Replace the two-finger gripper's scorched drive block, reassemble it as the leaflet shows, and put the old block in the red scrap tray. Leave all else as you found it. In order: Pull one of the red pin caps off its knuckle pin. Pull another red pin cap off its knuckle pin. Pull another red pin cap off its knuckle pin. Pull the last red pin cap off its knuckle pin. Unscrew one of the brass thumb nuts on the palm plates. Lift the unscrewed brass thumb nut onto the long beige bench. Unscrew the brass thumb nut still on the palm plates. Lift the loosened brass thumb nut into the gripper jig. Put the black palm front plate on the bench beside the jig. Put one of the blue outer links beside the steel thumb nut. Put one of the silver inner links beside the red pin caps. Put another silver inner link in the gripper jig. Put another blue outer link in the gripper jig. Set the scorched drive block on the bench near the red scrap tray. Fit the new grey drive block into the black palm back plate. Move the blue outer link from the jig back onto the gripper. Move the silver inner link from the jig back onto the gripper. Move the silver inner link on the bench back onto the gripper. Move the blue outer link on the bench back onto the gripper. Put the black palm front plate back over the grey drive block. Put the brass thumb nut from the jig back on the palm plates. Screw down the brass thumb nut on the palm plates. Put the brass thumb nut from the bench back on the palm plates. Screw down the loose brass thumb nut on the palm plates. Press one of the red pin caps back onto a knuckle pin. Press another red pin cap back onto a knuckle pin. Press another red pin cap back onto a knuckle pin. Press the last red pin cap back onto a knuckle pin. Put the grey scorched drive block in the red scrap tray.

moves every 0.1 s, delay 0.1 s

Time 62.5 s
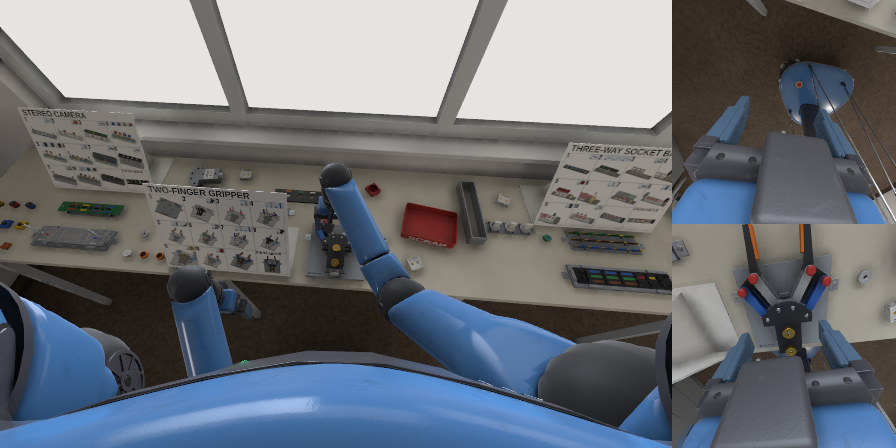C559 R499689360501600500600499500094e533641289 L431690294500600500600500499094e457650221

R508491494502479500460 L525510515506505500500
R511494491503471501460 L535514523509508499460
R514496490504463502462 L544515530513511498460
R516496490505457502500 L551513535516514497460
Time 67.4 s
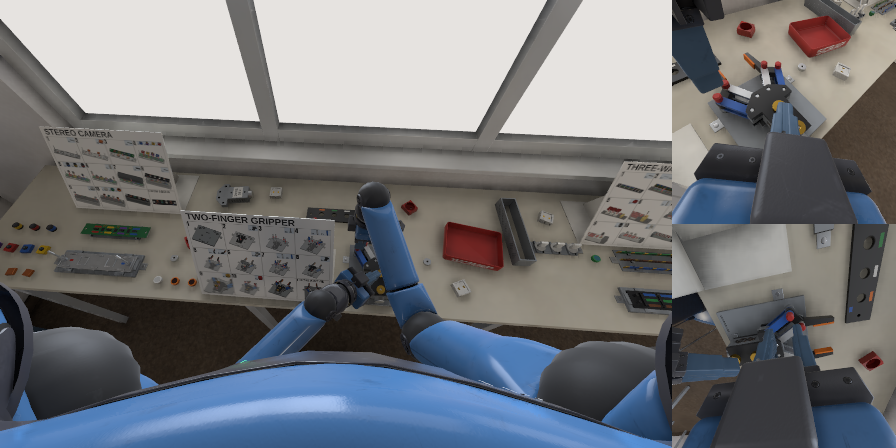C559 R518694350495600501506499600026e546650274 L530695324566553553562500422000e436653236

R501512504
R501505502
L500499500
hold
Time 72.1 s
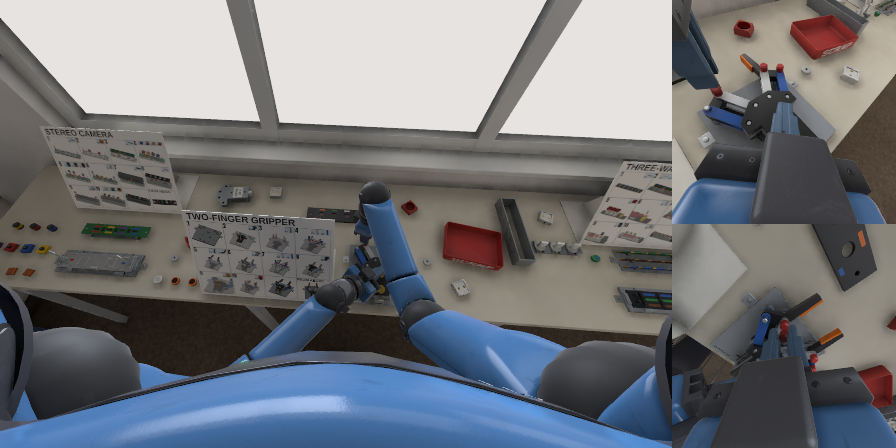C559 R524702358500600501557499582014e545648281 L536702330567551553562500422000e442655243

R493500517500537500500
R486501516500540500500
R481503515500541500500
R481506514500536500500
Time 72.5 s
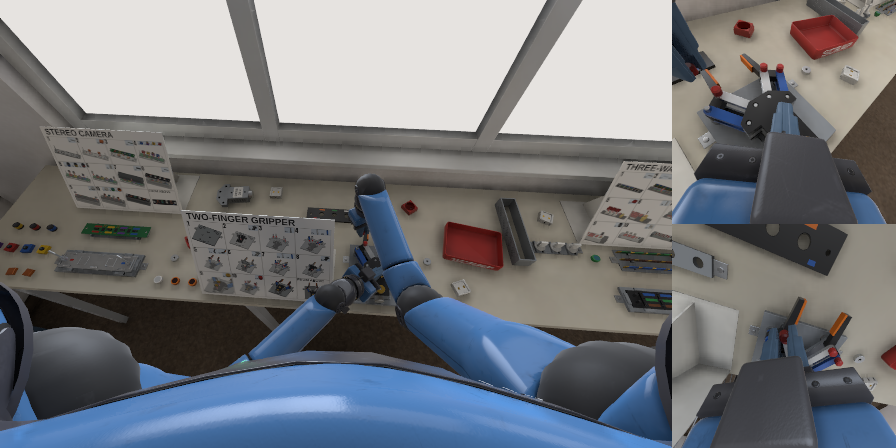C559 R520702364501600500593499538014e543645287 L536702330567551553562500422000e442655243

R485509512500529500500
R491515508500521501500
R496521504500514501500
R499527502500507500500
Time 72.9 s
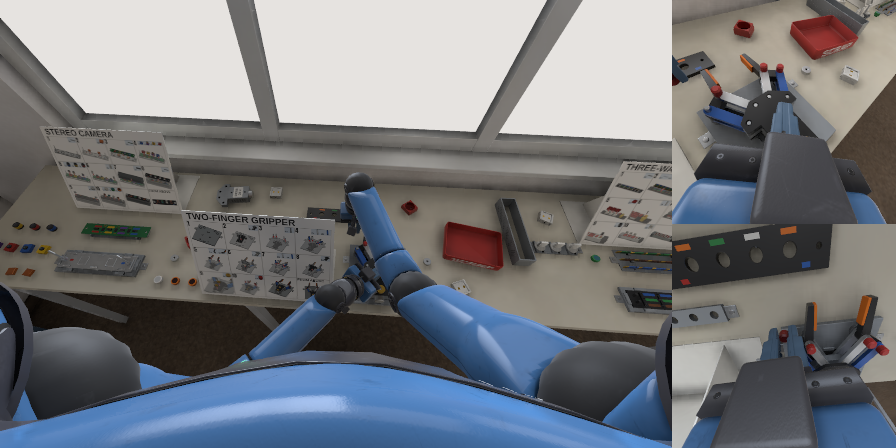C559 R514707368501600500600499498014e539641293 L536702330567551553562500422000e442655243

R501532502
R501528501
R501520501
R500514500
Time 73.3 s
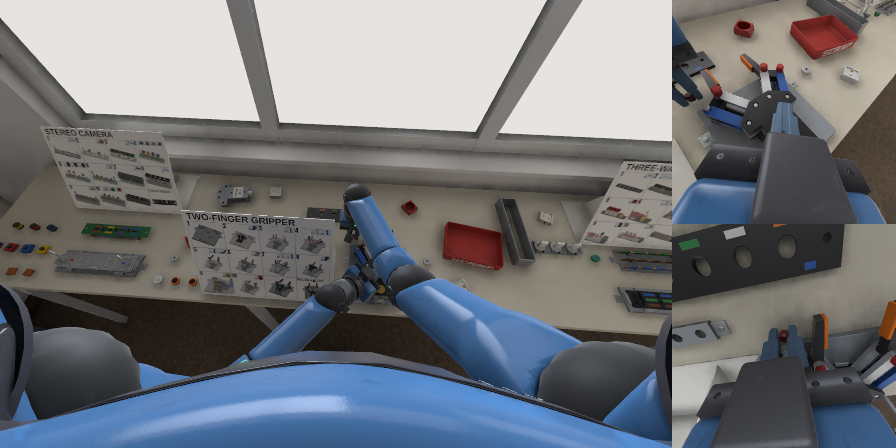C559 R514719368501600499600499495014e538639296 L536702330567551553562500422000e442655243

R500510500500500501515
R500506501500500501512
hold
hold
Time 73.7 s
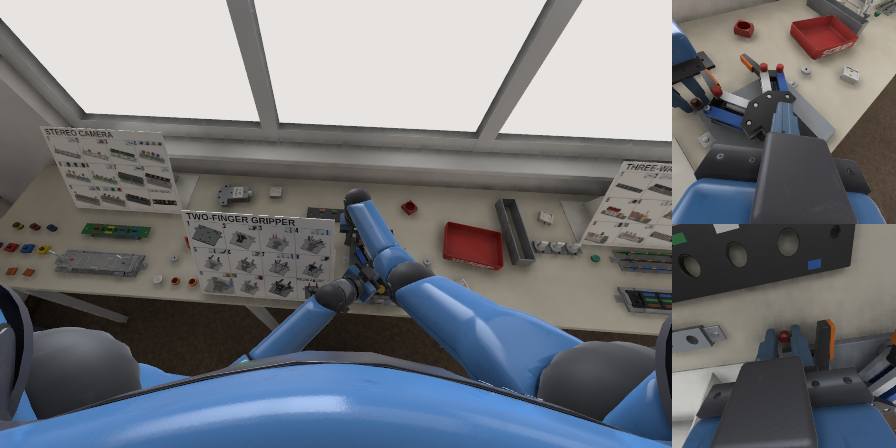C559 R514723368500600500600500495029e538638297 L536702330567551553562500422000e442655243

hold
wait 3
R501492501
R501482501
R500474500
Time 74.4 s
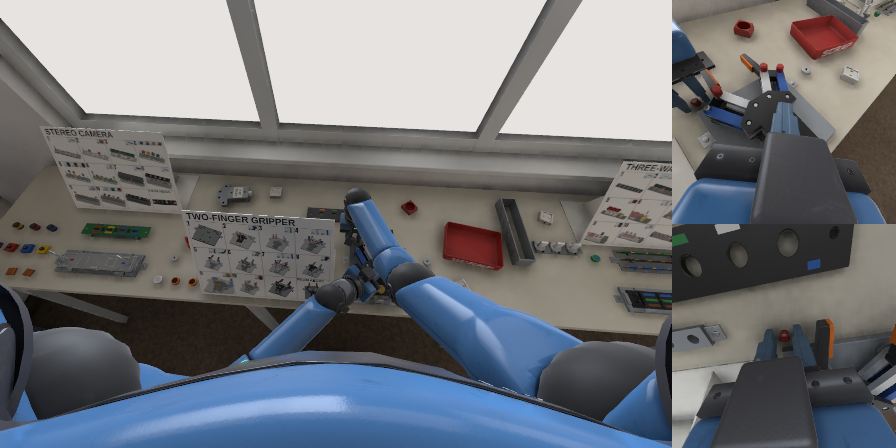C559 R514722368500600500600500495026e538638297 L536702330567551553562500422000e442655243

R500469500500499500500
R500472501500495500500
R501479500499489499500
R503485497499477499500
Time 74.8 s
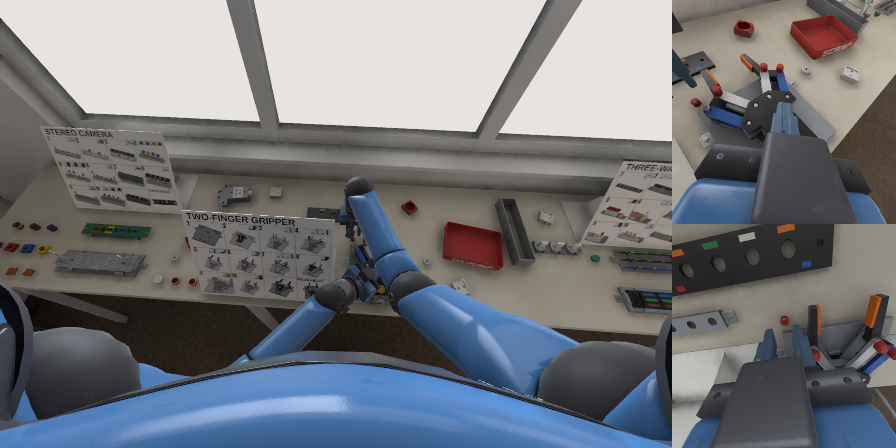C559 R514709368500600501600500498026e539641293 L536702331567551553562500422000e442655243

R506489494500466500500
R508493492500460500500
R509496491499457500500
R509499491499456500500
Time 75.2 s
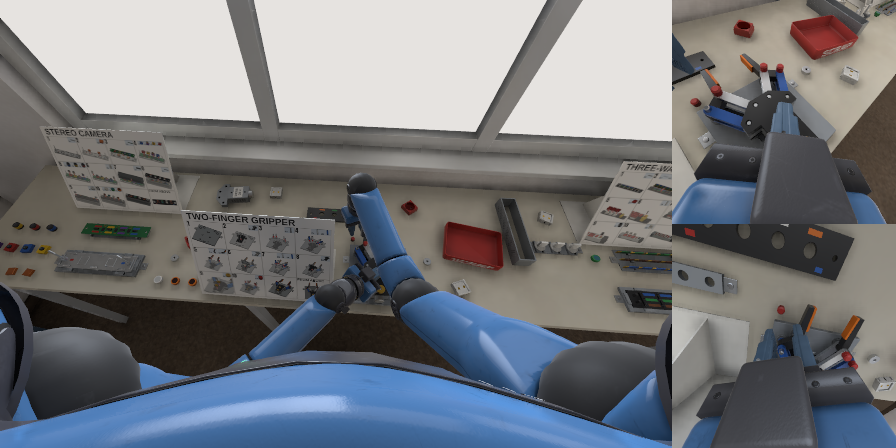C559 R517703365501600501590499543026e541643289 L536702330567551553562500422000e442655243

R509501491500456500500
R509500491500456500500
R510500490500457500500
R509501491500466500500
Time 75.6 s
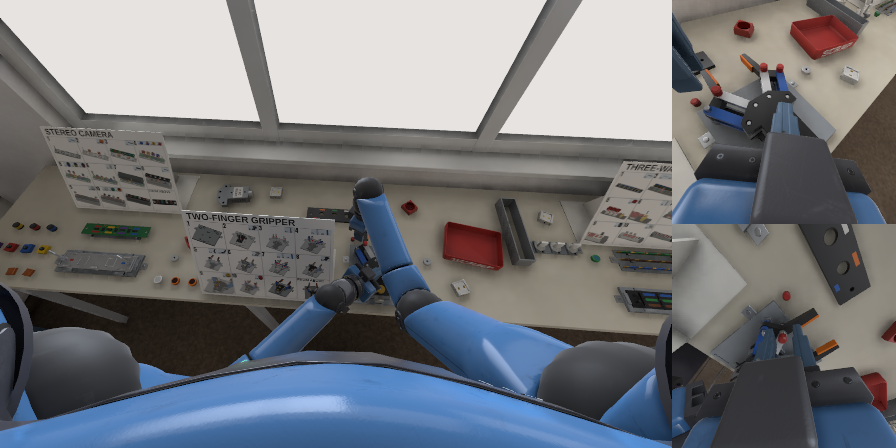C559 R521703361500600501543499590026e543646285 L536702330567551553562500422000e442655243

R508502492499476500500
R505501496499487499500
hold
R500501502500500500500
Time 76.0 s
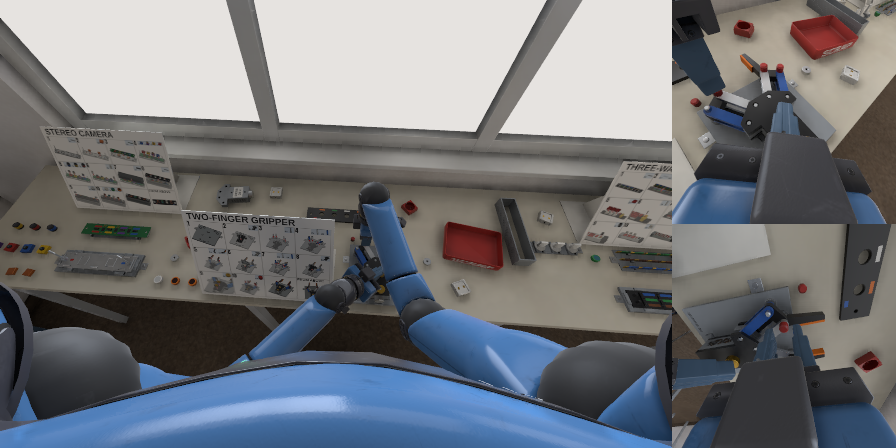C559 R524703358500600501505499600026e545648281 L536702331567551553562500422000e442655243

hold
hold
hold
R501506500
R501511500
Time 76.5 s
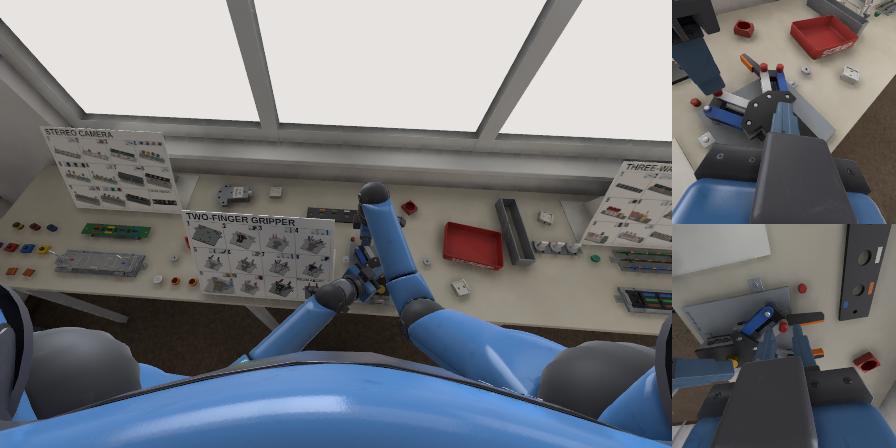C559 R524703358500600501505499600026e545648281 L536702330567551553562500422000e442655243

R501513500
R501513501
R501511502
R500507502
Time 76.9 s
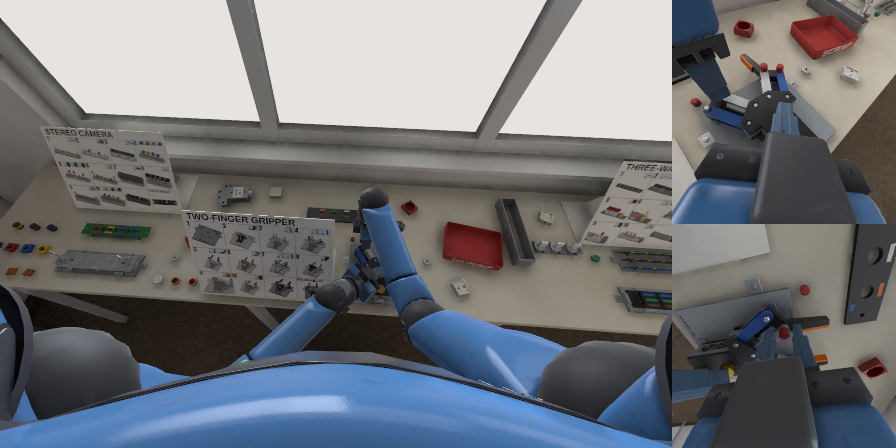C559 R524709357500600500505500600026e545648281 L536702330567551553562500422000e442655243

R500504501
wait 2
R501500501500500500483
hold
R500501501
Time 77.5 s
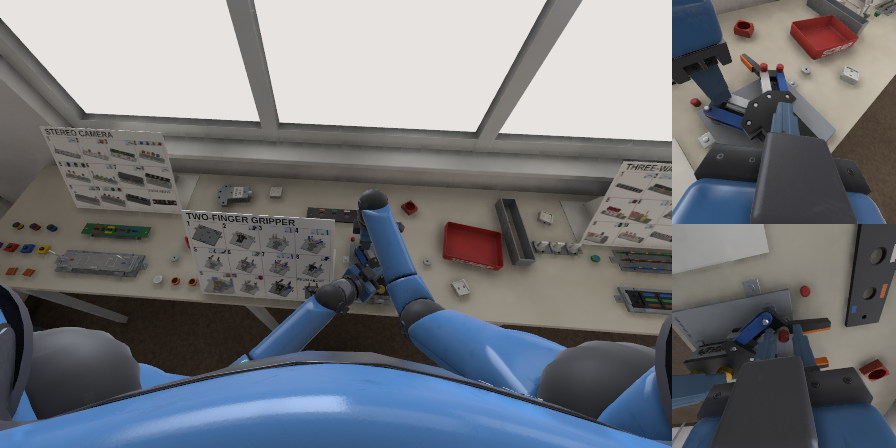C559 R524710358500600501505499600026e545648281 L536702330567551553562500422000e442655243

hold
hold
hold
hold
R501501501500500501495
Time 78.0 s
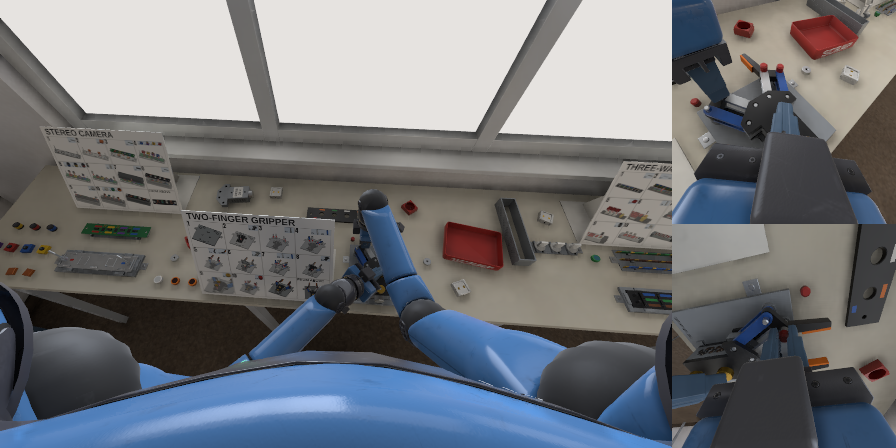C559 R524710358500600501505499600014e545648281 L536702330567551553562500422000e442655243

hold
hold
hold
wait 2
R500496501
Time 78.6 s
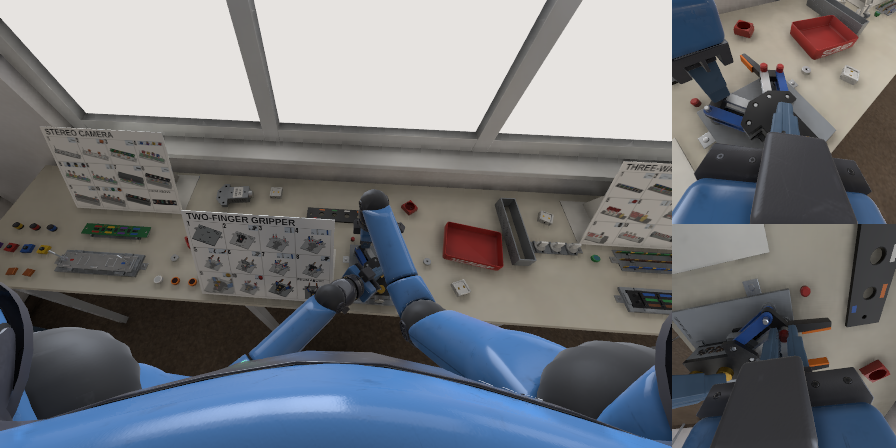C559 R524710358500600501505499600014e545648281 L536702331567551553562500422000e442655243

R500491501
R500489501
R501493501
R501497501
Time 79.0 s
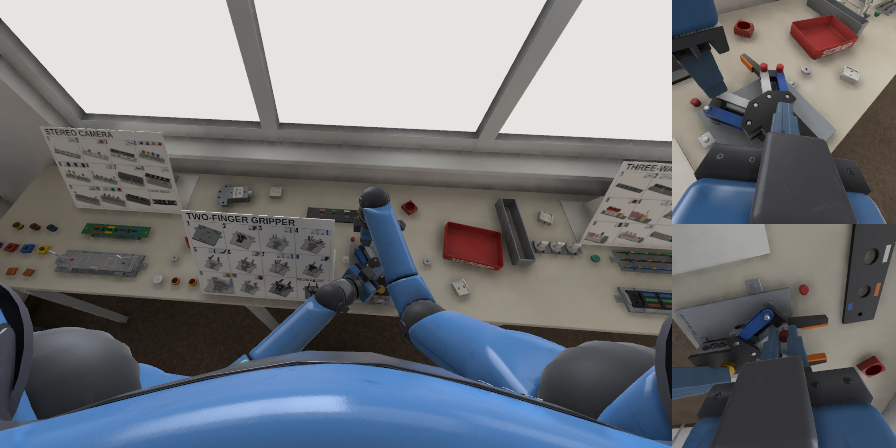C559 R524706358500600501505499600014e545648280 L536702331567551553562500422000e442655243

hold
hold
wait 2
R499496504500509499500
R497491508500519499500
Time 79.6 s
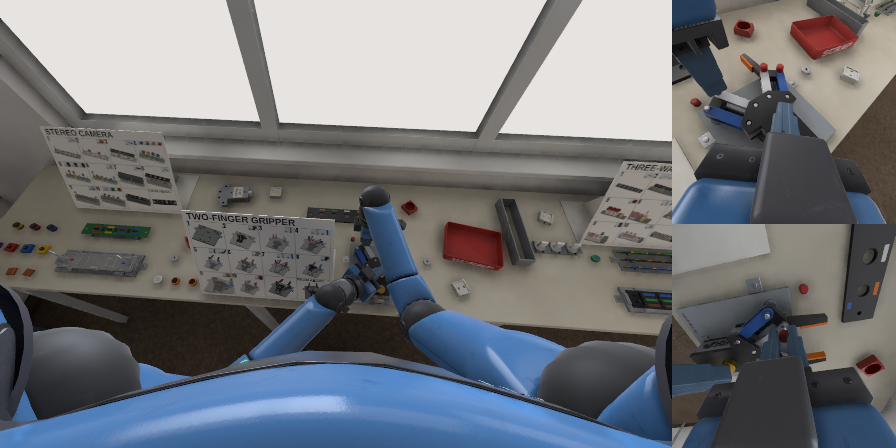C559 R524706358500600501507499600014e545648280 L536702330567551553562500422000e442655243

R494491514500529500500
R492495518500538500500
R492497520500543500500
R493498519500544501500
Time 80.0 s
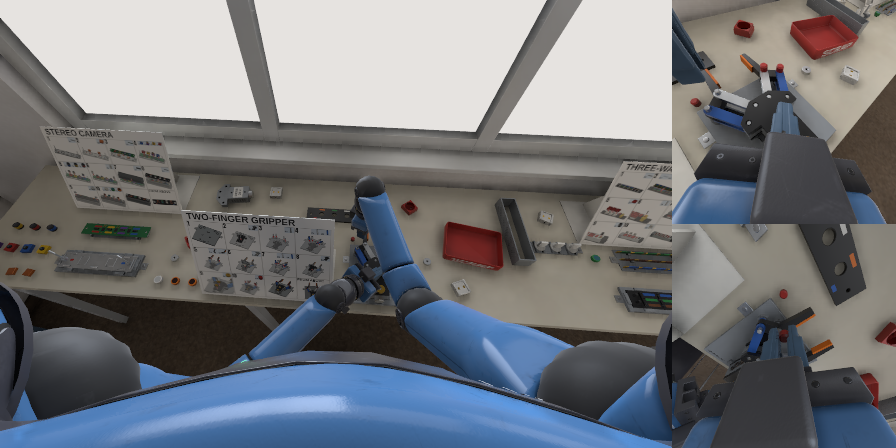C559 R521702363501600501554499584014e543645286 L536702331567551553562500422000e442655243

R492500518500545501500
R492502518500545500500
R491505518500542500500
R492508516500536500500
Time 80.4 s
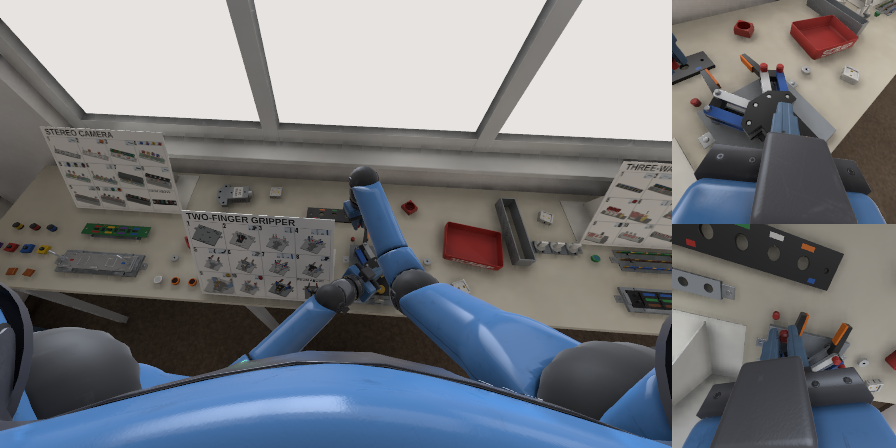C559 R517702371501600500595499531014e540640294 L536702330567551553562500422000e442655243

R495514511500527500500
R498520505500518501500
R499527503501509501500
R500531503
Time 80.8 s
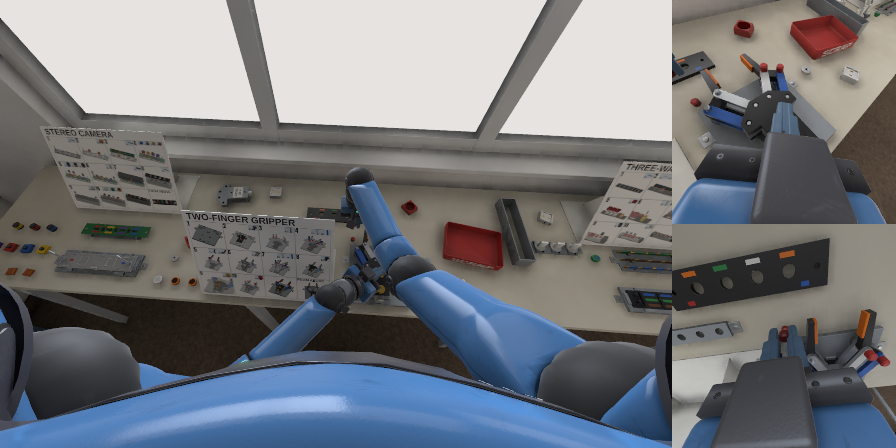C559 R515710374501600499600499495014e538636300 L536702330567551553562500422000e442655243

R500528502500500500500
R499521502
R499516501
R500511501500500500514
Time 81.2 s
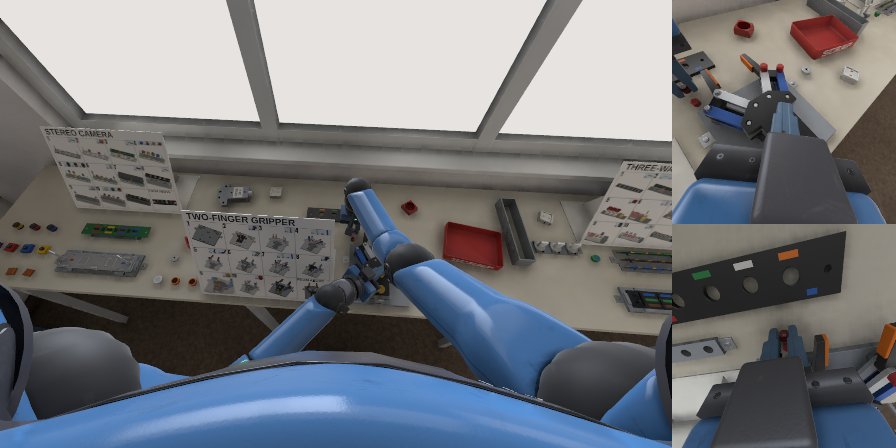C559 R515721375501600500600499494014e537632305 L536702330567551553562500422000e442655243

R501506501500500500512
hold
R501501500
hold
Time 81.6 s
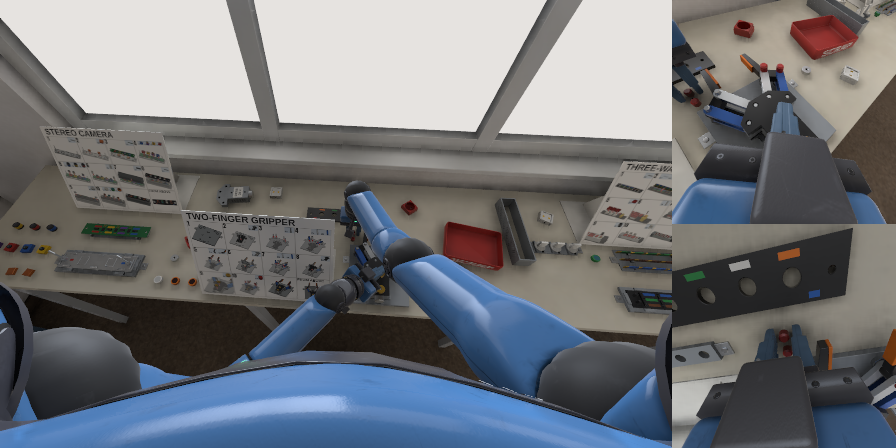C559 R515723375501600500600499494026e536630307 L536702330567551553562500422000e442655243

hold
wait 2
R500491501
R501480501
R501471501
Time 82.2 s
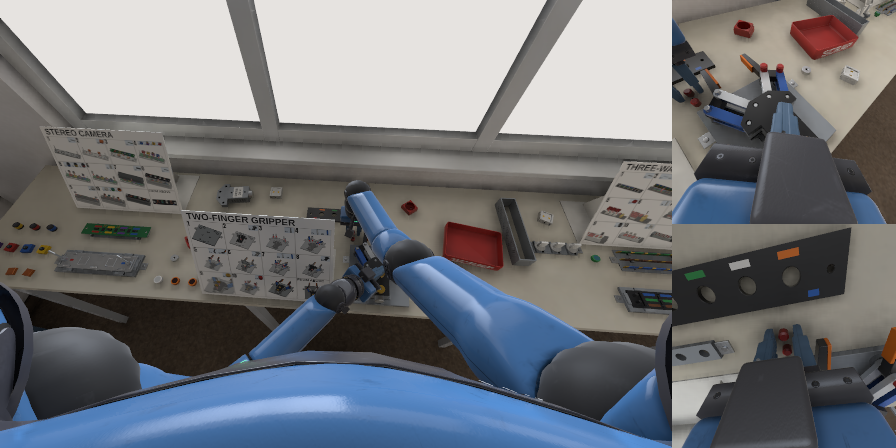C559 R515721374501600500600499494026e537631305 L536702330567551553562500422000e442655243

R501466501
R502469500500499500500
R505476498500498500500
R512484494499495500500
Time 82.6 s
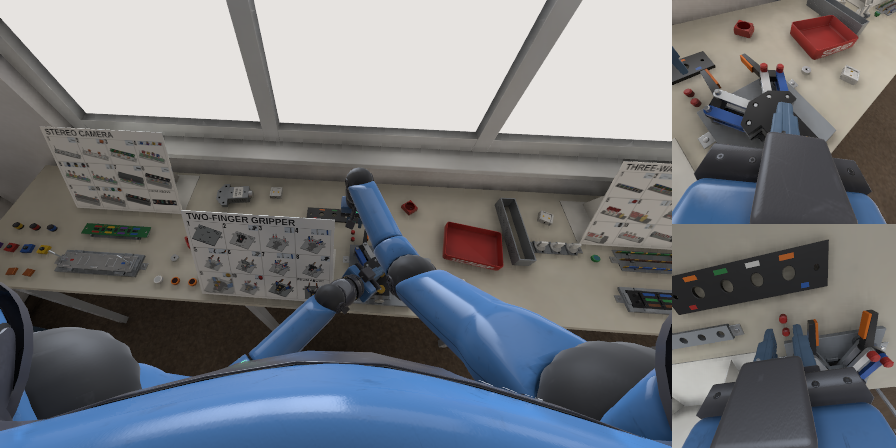C559 R515707374501600500600499495026e538636300 L536702331567551553562500422000e442655243

R521490489499493500500
R532496484500489500500
R540500479500484500500
R543501476499482500500
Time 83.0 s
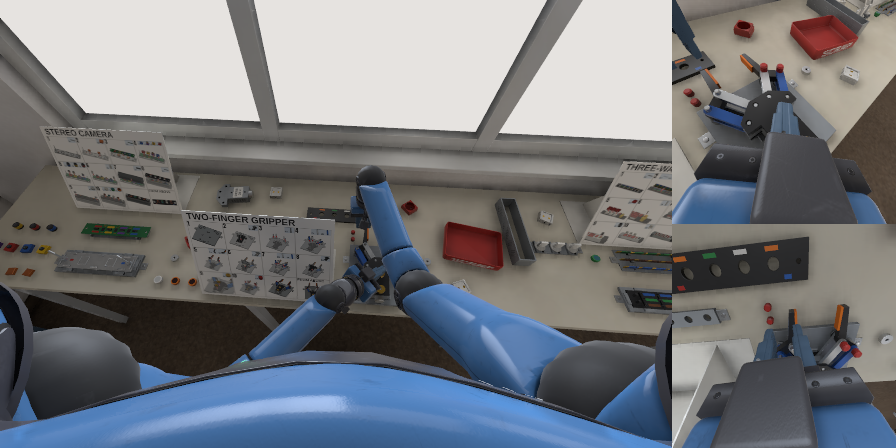C559 R524702369501600501600499506026e544642292 L536702330567551553562500422000e442655243

R542500475499483499500
R535500478500486499500
R528502483500490500500
R519503489499494500500
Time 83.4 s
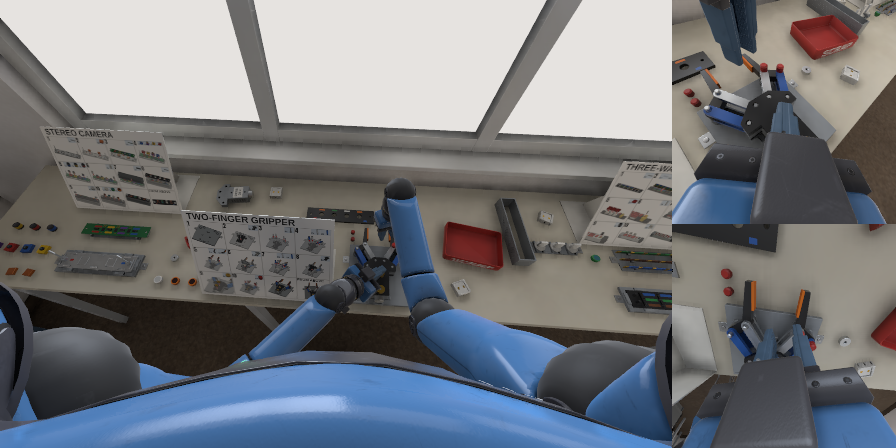C559 R542701359501600501595499531026e551648280 L536702331567551553562500422000e442655243

R512504494499497499500
R506503498
R502501501500499500500
hold
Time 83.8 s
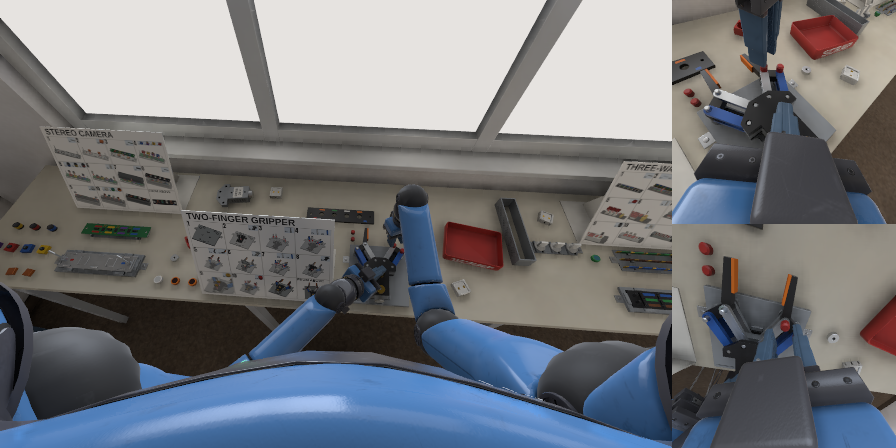C559 R548703355501600500593499537026e553650276 L536702331567551553562500422000e442655243

R500501501
hold
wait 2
R501506501
R502512501
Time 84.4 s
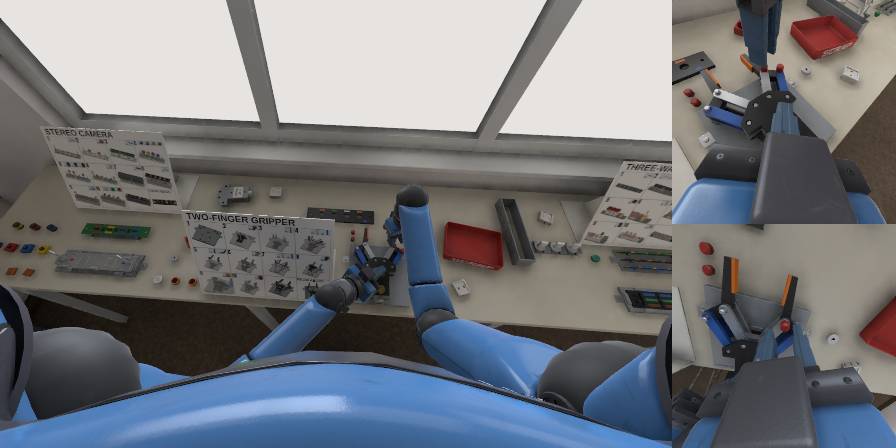C559 R548703355501600501593499537026e553650276 L536702331567551553562500422000e442655243

R502514500
R502513500
R501511501
R500509502
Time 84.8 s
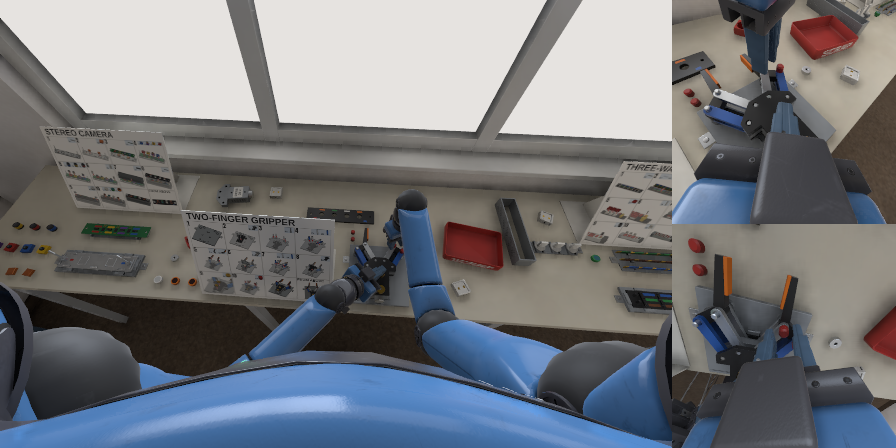C559 R548708355501600500593499537026e553650276 L536702330567551553562500422000e442655243

R500505501
hold
R501500501500501500483
hold
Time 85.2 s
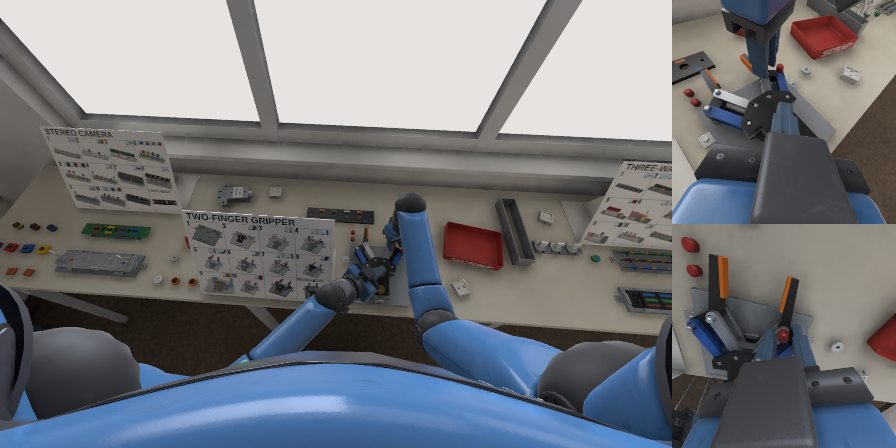C559 R548710355501600500593499537026e553650276 L536702330567551553562500422000e442655243

R500501501
hold
hold
hold
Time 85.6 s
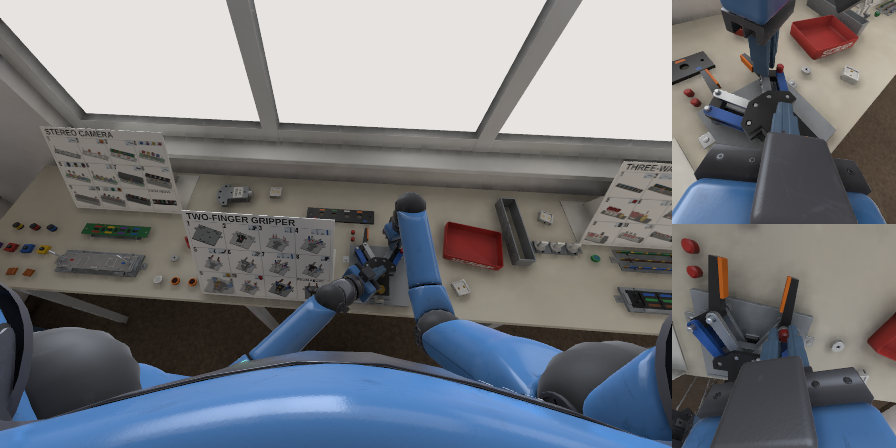C559 R548710355501600501593499537015e553650276 L536702331567551553562500422000e442655243

hold
R500501501500500500494
hold
R501501501499500500504
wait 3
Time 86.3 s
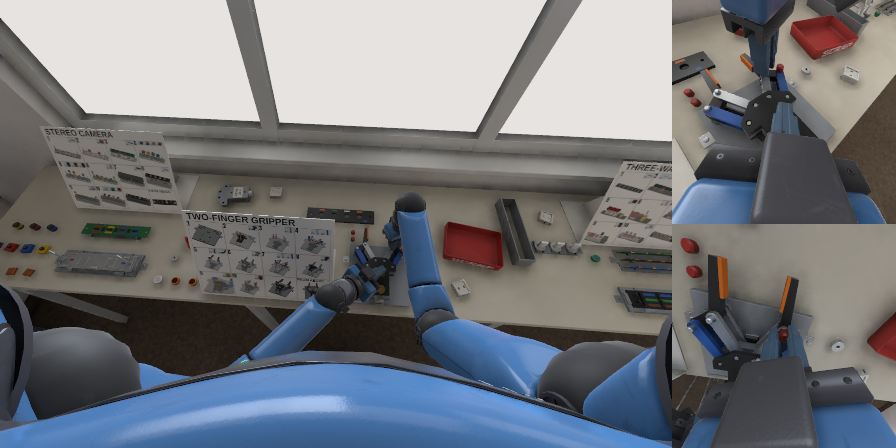C559 R549710355501600500593499537014e553650276 L536702331567551553562500422000e442655243

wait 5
R500496501
R500491501
R500489501
R500492501
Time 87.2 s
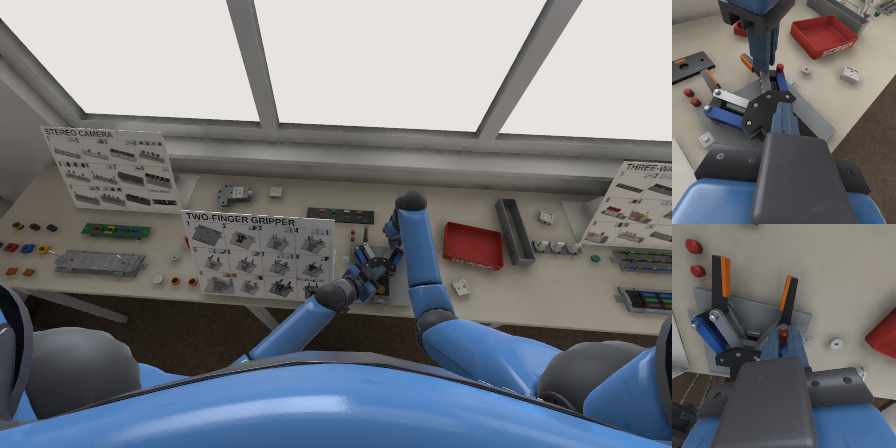C559 R548707355501600500593499537014e553650276 L536702330567551553562500422000e442655243

R500496501
hold
hold
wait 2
R502496504500501500500
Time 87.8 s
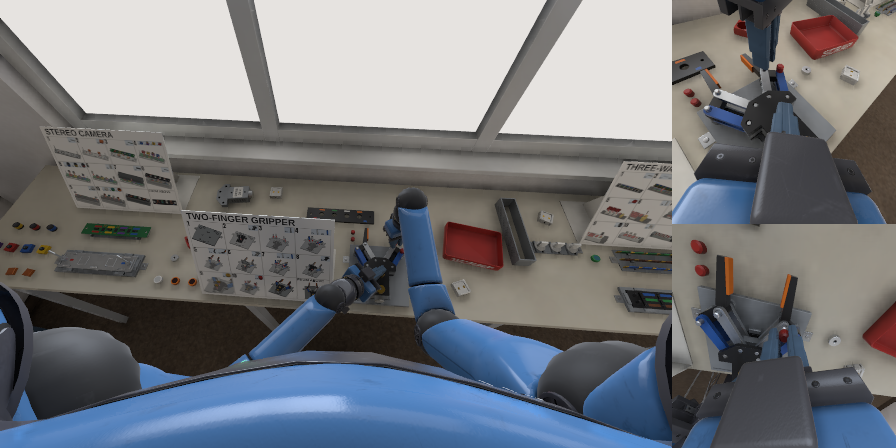C559 R548706355501600500593499537014e553650276 L536702331567551553562500422000e442655243

R504491507501504500500
R507492512501507500500
R510495517500510500500
R513497521499514500500
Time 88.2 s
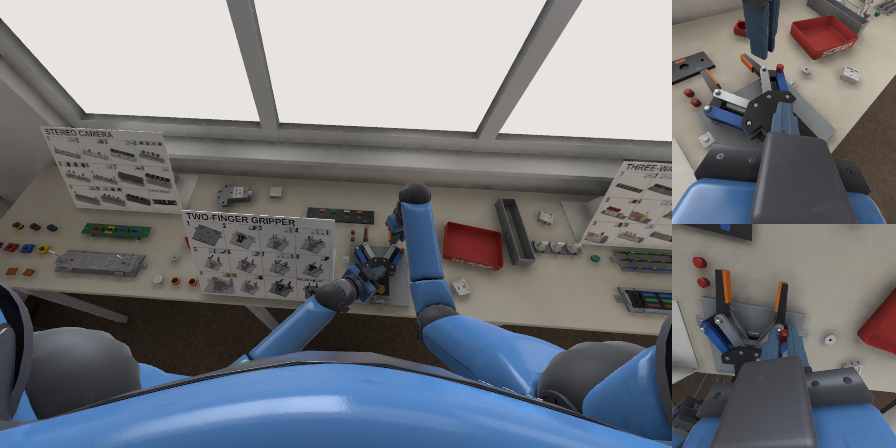C559 R550703359501600501596499529014e553649279 L536702331567551553562500422000e442655243

R514498524500517500500
R514501522500516500500
R512504518500514500500
R510507515501511500500
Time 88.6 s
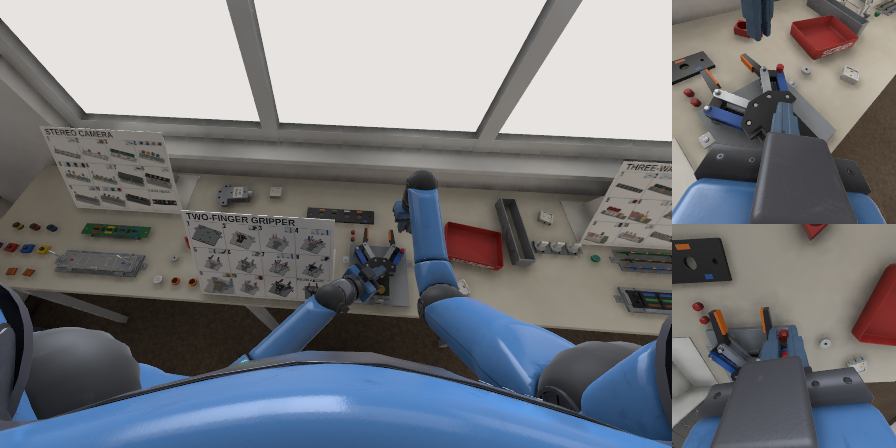C559 R556702368501600500600499506014e555645288 L536702330567551553562500422000e442655243

R507511511501508500500
R504518507500504500500
R502524503500502500500
R501528501
